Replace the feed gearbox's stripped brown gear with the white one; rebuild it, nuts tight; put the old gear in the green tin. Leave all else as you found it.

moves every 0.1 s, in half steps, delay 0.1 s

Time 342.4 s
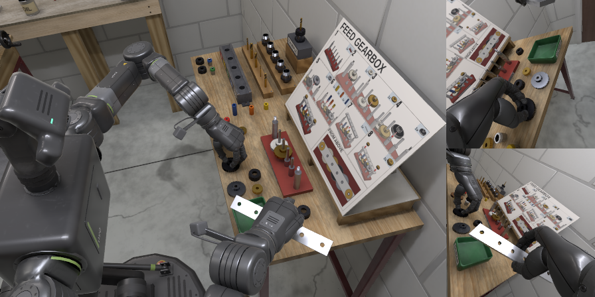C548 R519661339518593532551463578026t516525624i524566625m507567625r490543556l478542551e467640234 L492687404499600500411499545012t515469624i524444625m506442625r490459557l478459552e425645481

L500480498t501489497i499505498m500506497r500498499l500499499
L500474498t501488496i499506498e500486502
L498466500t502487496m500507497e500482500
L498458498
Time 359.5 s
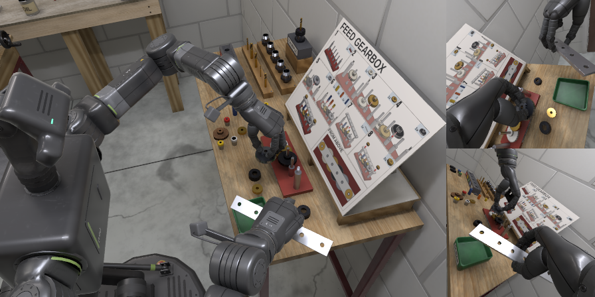C548 R519661339518593532551463578026t516525624i524566626m506567625r490543556l478542551e467640234 L517658387498600499411499545011t515467624i524443626m506440625r490457556l478458551e451631463

L557496511
L549500510e517498481
L537510507
L523518506
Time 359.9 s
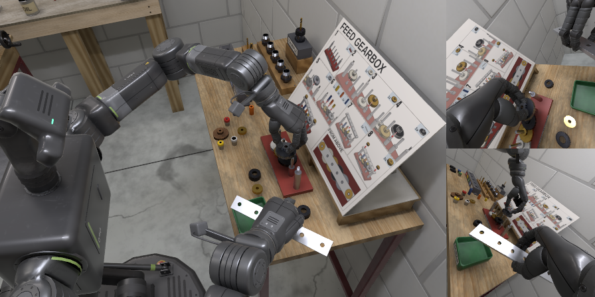C548 R520661339518593532551463578026t516525624i524566626m506567625r490543556l478542551e467640234 L529658390498600499411499545010t515467624i524443625m506440625r490457556l478458551e456631458

L510522503
L502520502
L498512500
L498504500
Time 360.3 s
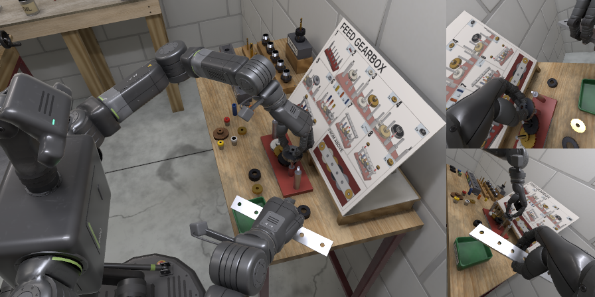C548 R520661339518593532551463578026t516525624i524566626m506567625r490543556l478542551e467640234 L534663391498600499411499545010t515467624i524443625m506440625r490457556l478458551e457633457

hold
hold
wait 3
L498498500500498500500
L498498500500496500500
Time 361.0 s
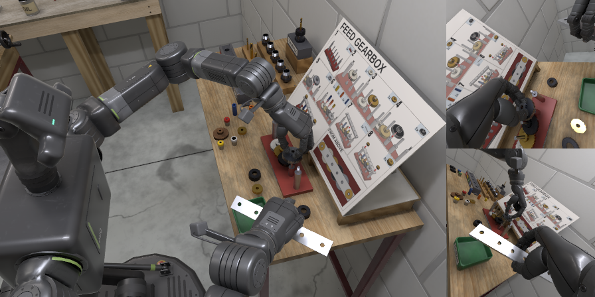C548 R520661339518593532551463578026t516525624i524566626m506567625r490543556l478542551e467640234 L534665391499600499411499545010t515467624i524443625m506440625r490457556l478458551e457634458

L498500498500496500500t499487495
L498500498500496500500
L498502500500496498500
L498502500500494498500
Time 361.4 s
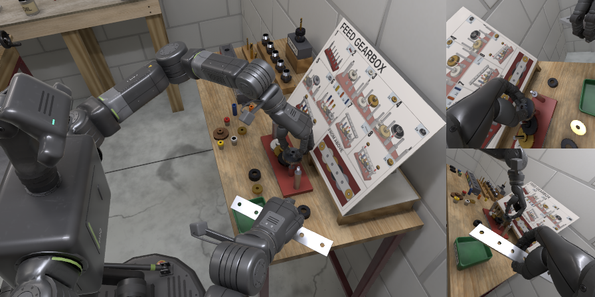C548 R519661339518593532551463578026t516525624i524566626m506567625r490543556l478542551e467640234 L534665391498600499409499542010t514467624i524443625m506440625r490457556l478458551e457634457

L498502500
L496500500
L496502502
L498502502
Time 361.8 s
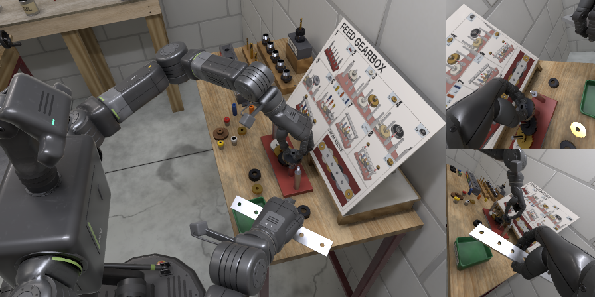C548 R519661339518593532551463578026t516525624i524566626m506567625r490543556l478542551e467640234 L534666390499600499408499540010t514467624i524443625m506440625r490457556l478458551e457634457

L498502500
L498500500
Ri497486495 L498500500
L498500500
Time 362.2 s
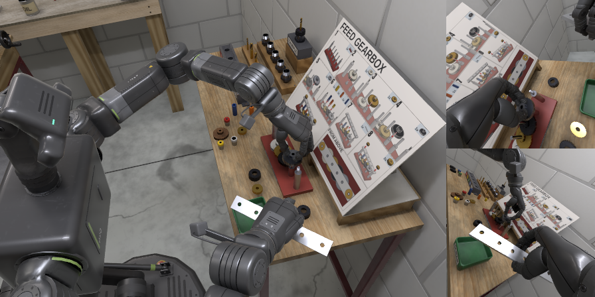C548 R519661339518593532551463578026t516525624i524566626m506567625r490543556l478542551e467640234 L535667391499600499408499540010t514467624i524443625m506440625r490457556l478458551e457635458

L498502500
L498506500
L498508502t501487496m500509496
L498508502
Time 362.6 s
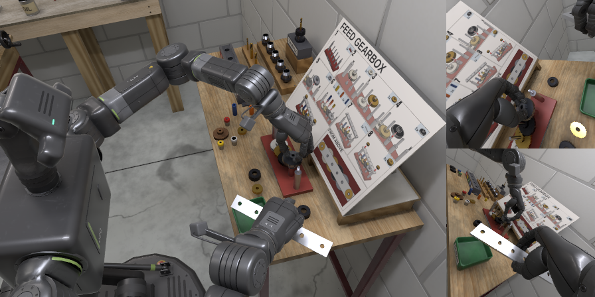C548 R519661339518593532551463578026t515525624i523566625m506567625r490543556l478542551e467640234 L535669390499600499408499540010t514467624i524443625m506440625r490457556l478458551e457635458

L496508502
L496510500
L498508500
L498508500
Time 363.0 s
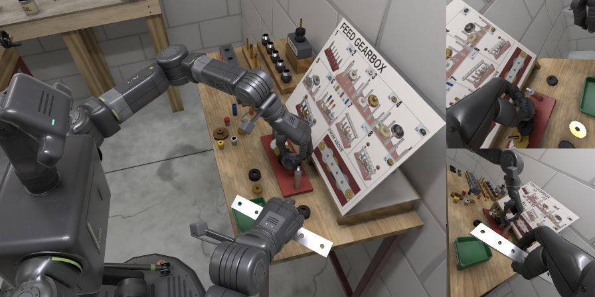C548 R520661339518593532551463578026t515525624i523566625m506566625r490543556l478542551e467640234 L534671391499600499408500540010t514467624i524443625m506440625r490457556l478458551e457637458

L498508500
L498508502
L498506500
L498506500
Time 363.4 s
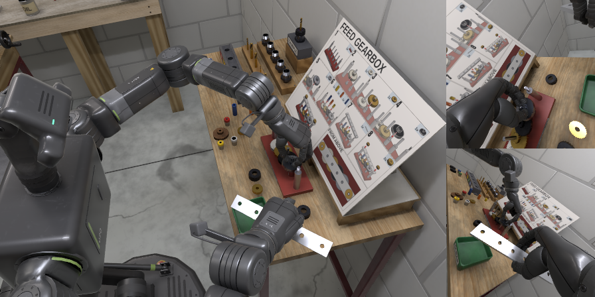C548 R519661339518593532551463578026t515525624i523566625m506567625r490543556l478542551e467640234 L534673390499600499408499540010t514467624i524443625m506440625r490457556l478458551e457638458

Rt502525492i499487496 L498506500
L498504500
L498502500
L498502500
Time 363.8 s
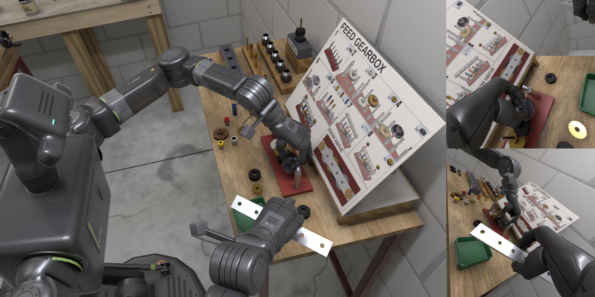C548 R519661339518593532551463578026t515525624i523566625m506567625r490543556l478542551e467640234 L534675390499600499408499540010t515467624i524443625m506440625r490457556l478458551e457639458

L498502500
L498504502
L498504502
L498496500
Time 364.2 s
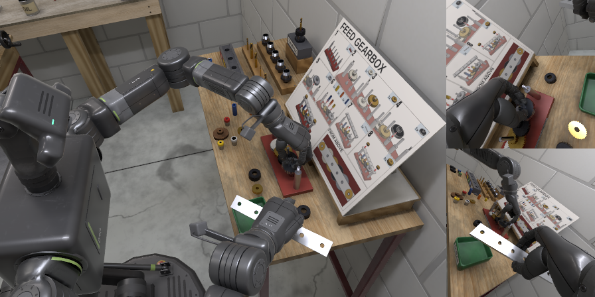C548 R519661339518593532551463578026t515525624i523566625m506567625r490543556l478542551e467640234 L534676390499600499408500540010t515467624i524444625m506440625r490457556l478458551e457639459

hold
hold
hold
hold
hold
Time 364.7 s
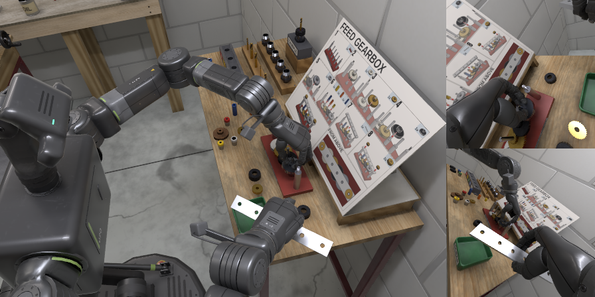C548 R519661339518593532551463578026t515525624i523566625m506567625r490543556l478542551e467640234 L534676390499600499408499540010t515467624i524444625m506440625r490457556l478458551e457639458

Lt500493498i499502499m500504498
Lt500499500i500500501m500501500
Lt500501500i500499500m500499500
Lt500501500i500499500m500498500
Lt500502499i500498499m500498499
Lt500502500i500497500m500497500
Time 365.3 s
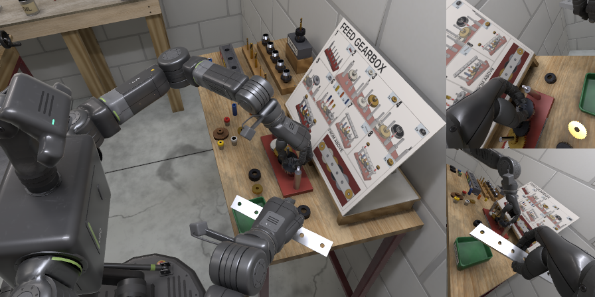C548 R519661339518593532551463578026t515525624i523566625m506567625r490543556l478542551e467640234 L534676390499600499408500540014t514469624i524442626m506438625r490457556l478458551e457639458

L498498502t500506500i500491500m500495500r500502503l501502502
Lt500504500r500501503l501503503
Li500494500m500497500r500502506l500502505
Lt501500500r500501504
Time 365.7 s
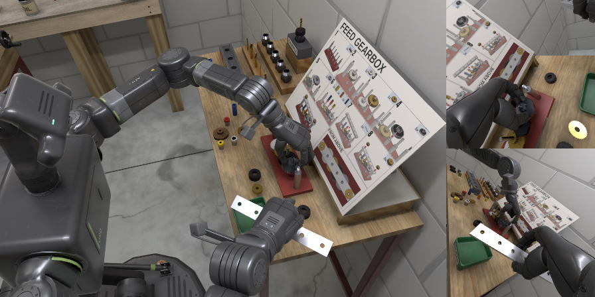C548 R519661339518593532551463578026t515525624i523566625m506567625r490543556l478542551e467640234 L535676390499600499408499540025t514474624i524434625m506434625r490458558l479460553e457639458

Ll500500503
L496496500r500500502
L496490500r500500502l501500502
L498482500r500500502
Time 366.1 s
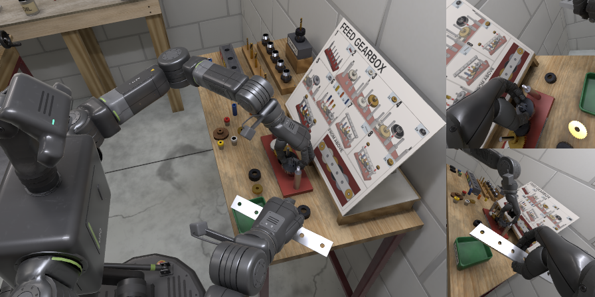C548 R519661339518593532551463578026t515525624i523566625m506567625r490543556l478542551e467640234 L534676390499600499408499540027t515474624i524432625m506432625r490459563l478461557e457639459

Rt501525492 L498480502r500500502l501500502
L498484502
L498480502r500501501l500500501
L498470500r500501501
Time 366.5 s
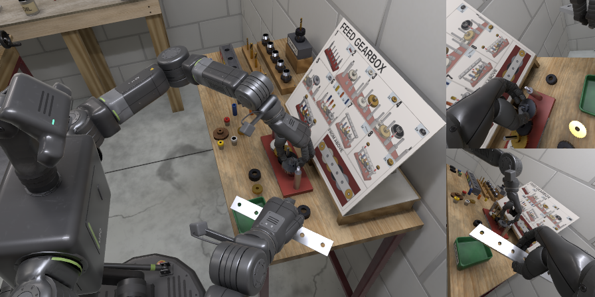C548 R519661339518593532551463578026t515525624i523566625m506567625r490543556l478542551e467640234 L534673391499600499408500540027t515474624i524432625m506432625r490459565l479461559e457638458

L498458502
L497450508
L488452527
L474462550
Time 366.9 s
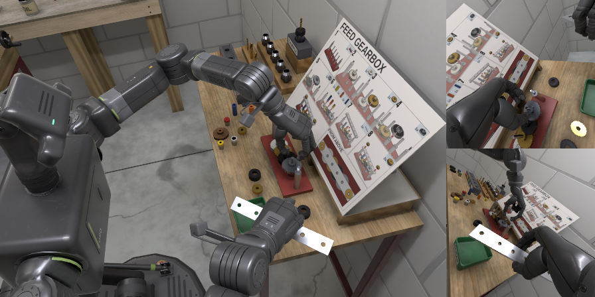C548 R519661339518593532551463578026t514525624i523566625m506567625r490543556l478542551e467640234 L534666391499600499408499540027t515474624i524432625m506432625r490460566l479461560e457635458

L463480567500498500500e457494546
L460492577
L460498581500498502500
L458498580500496502500
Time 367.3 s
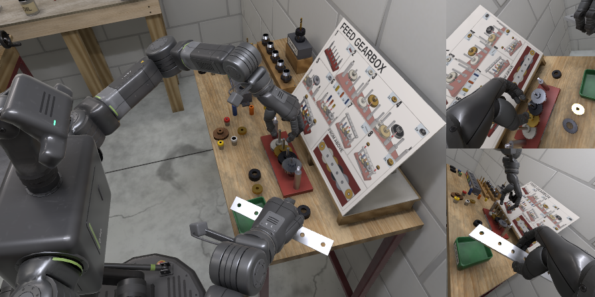C548 R519661339518593532551463578026t514525624i523566625m506567625r490543556l478542551e467640234 L528660404500600499408500539027t515474624i524432625m506432625r490460566l479461560e448634466

L456498578500496500500
L456498578500496500500
L458498580500496502500e437506537
L460498579500496502500
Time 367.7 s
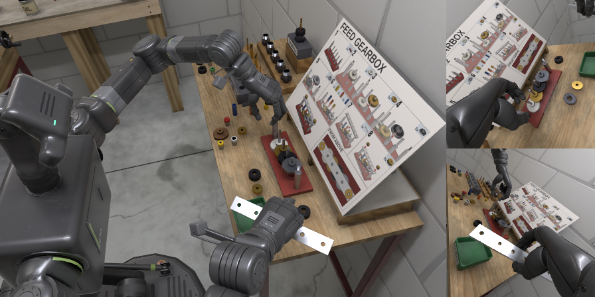C548 R519661339518593532551463578026t514525624i523566625m506567625r490543556l478542551e467640234 L520660419500600499407500537027t515474624i524432625m506432625r490460566l479461560e435637476

L462498577500496500500
Rt503525492 L460500579
L460496579502496500500
L460496579
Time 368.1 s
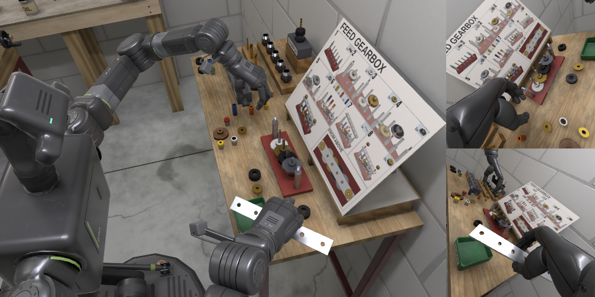C548 R519661339518593532551463578026t514525624i523566625m506567625r490543556l478542551e467640234 L510660438499600499406500534027t515474624i524432625m506432625r490460566l479461560e421639482

L460498577500496500500
L458498580500496502500
L461512569500496502500
L470538551500496500500
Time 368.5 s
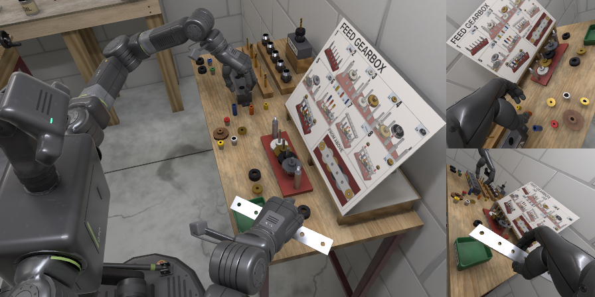C548 R519661339518593532551463578026t514525624i523566625m506567625r490543556l478542551e467640234 L502660453499600499405500531027t515474624i524432625m506432625r490460566l479461560e408641485

L482554530
L491558511
L496552500
L498542498
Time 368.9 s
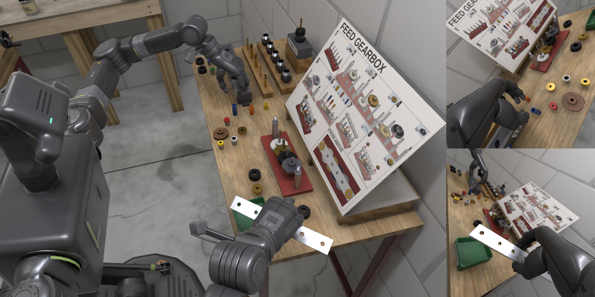C548 R519661339518593532551463578026t514525624i523566625m506567625r490543556l478542551e467640234 L496670462499600499404499529027t515474624i524432625m506432625r490460566l479461560e400644486

L498530498
Rt504525492 L498518498
L498508498
hold
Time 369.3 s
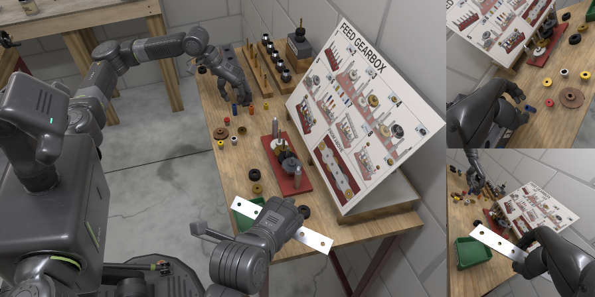C548 R519661339518593532551463578026t514525624i523566625m506567625r490543556l478542551e467640234 L496678462499600499404499529027t515474624i524432625m506432625r490460566l479461560e398645487

hold
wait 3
L500496496
hold
hold
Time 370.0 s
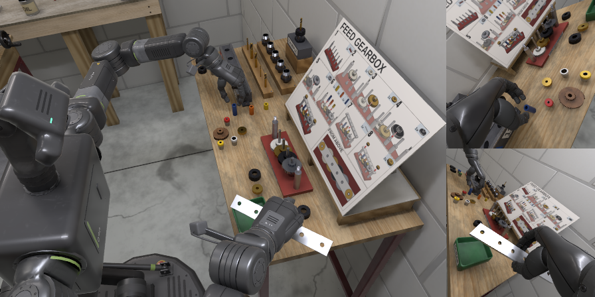C548 R519661339518593532551463578026t515525624i523566625m506567625r490543556l478542551e467640234 L496678462499600499404499529027t515474624i524432625m506432625r490460566l479461560e398645487

hold
L498506498
L498512496
L496520496
L496522498
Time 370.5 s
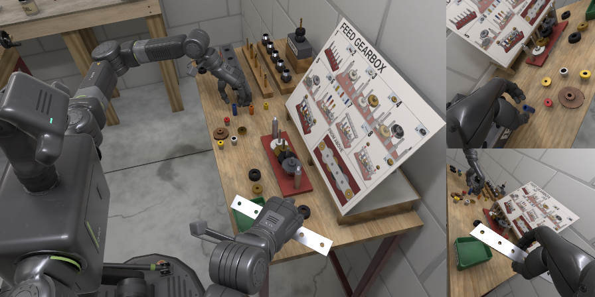C548 R519661339518593532551463578026t515525624i523566625m506567625r490543556l478542551e467640234 L497680462499600499404499529027t515474624i524432625m506432625r490460566l479461560e398645487

L498522498
L498516498
L498508498
hold
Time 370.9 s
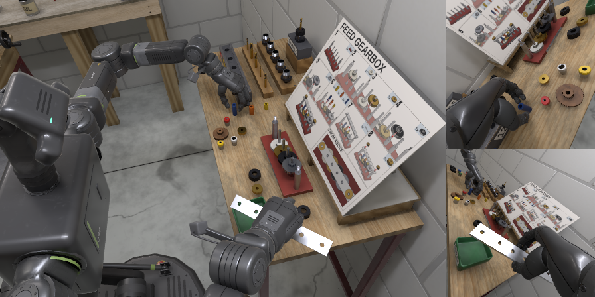C548 R519661339518593532551463578026t515525624i523566625m506567625r490543556l478542551e467640234 L496685462499600499404499529027t515474624i524432625m506432625r490460566l479461560e397646487

hold
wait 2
Lt500496500i500505500m500504500
hold
L498496500t500496500i500506500m500504500
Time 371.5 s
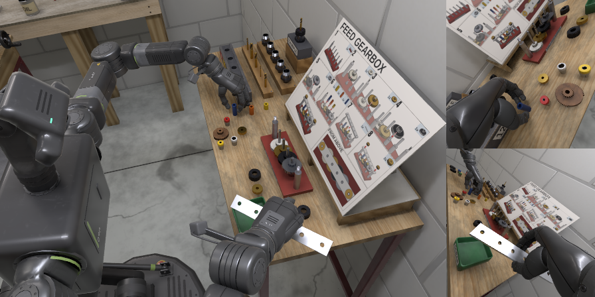C548 R519661339518593532551463578026t515525624i523566625m506567625r490543556l478542551e467640234 L496685462499600499404499529025t515473624i524433626m506433625r490460566l479461560e397646487

Lt500497500i500506500m500504500
Lt500497500i500506500m500504500
Lt500497500i500506500m500505500
Lt500496500i500506500m500505500
